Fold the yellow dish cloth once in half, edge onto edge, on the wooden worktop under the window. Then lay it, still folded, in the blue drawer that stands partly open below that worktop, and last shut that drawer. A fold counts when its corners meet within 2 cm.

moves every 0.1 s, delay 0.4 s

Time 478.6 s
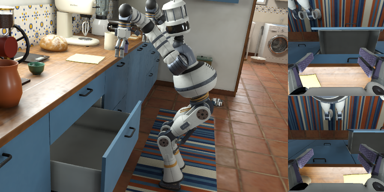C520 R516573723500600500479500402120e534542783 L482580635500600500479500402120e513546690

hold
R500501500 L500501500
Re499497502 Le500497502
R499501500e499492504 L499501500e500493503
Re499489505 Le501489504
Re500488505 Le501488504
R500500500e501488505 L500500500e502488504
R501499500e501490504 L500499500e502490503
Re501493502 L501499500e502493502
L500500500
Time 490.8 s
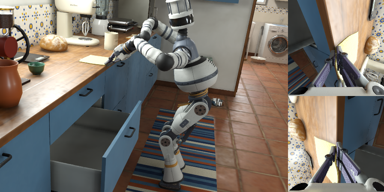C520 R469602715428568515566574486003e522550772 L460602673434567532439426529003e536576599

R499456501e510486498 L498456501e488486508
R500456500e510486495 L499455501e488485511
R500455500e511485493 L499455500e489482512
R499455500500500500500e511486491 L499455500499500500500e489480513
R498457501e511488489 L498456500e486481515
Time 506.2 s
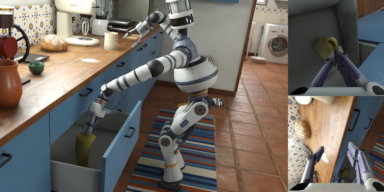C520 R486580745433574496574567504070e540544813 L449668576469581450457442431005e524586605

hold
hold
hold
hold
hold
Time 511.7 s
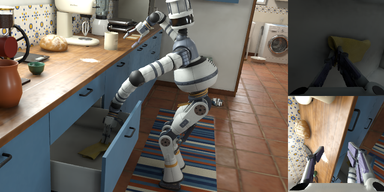C520 R486580746433574496574567504070e540544813 L465714637485587453474451417005e504611635

L502501500501485499500
L501501500501491500500
hold
hold
hold
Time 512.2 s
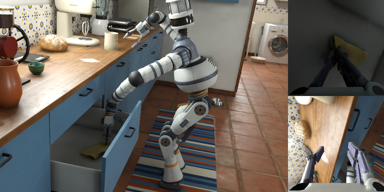C520 R486580746433574496574567504070e540544813 L467714637499588453498453412005e504613637

hold
L500500499500500500521
hold
hold
hold
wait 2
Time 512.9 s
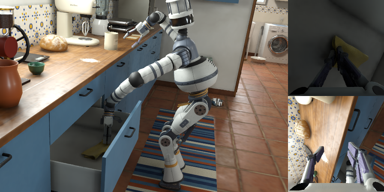C520 R486580746433574496574567504070e540544813 L467714637503588453504453412005e504613638

L500498502
L500493507502501500500
L499485508504502500492
L498475504506503500493
L496471494508504500483
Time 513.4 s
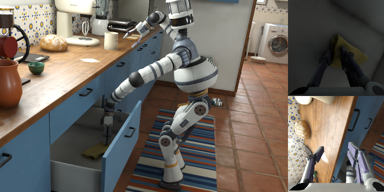C520 R486580745433574496574567504070e540544813 L467714637503588453504453412026e504613638

L491476476508505499500
L487485462505504499490e514489473
L484496456503503500500
L483504454501502500497
L482507454
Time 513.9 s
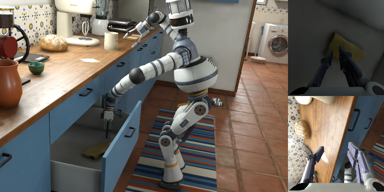C520 R486580746433574496574567504070e540544813 L466704638500592461501461408018e505605630

L481507455499501500495
L481506455499502501500
L483506461
L490503478
L496501493
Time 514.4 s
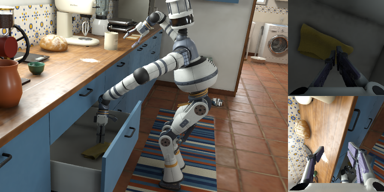C520 R486580745433574496574567504070e540544813 L459702615499594466495466406003e509604623

hold
hold
hold
L501508500
L503515500
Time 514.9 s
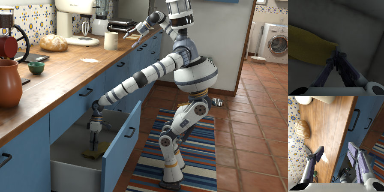C520 R486580745433574496574567504070e540544813 L453704599498594466494466406000e508610628

L503516499
L502511498
L505507497500500500500
L507505497
L509504495
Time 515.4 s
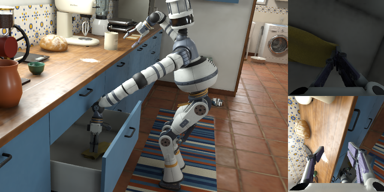C520 R486580745433574496574567504070e540544813 L454708599498594466494466406000e508613630

L509505495
L508505496
L506506497
L504506497
L503506498
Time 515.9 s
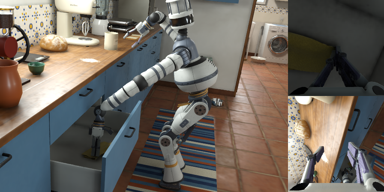C520 R486580746433574496574567504070e540544813 L457712597498594466494465406000e510615629

L502503499
L501500500
L500494500
L500488500e503488485
L498480499500501500500
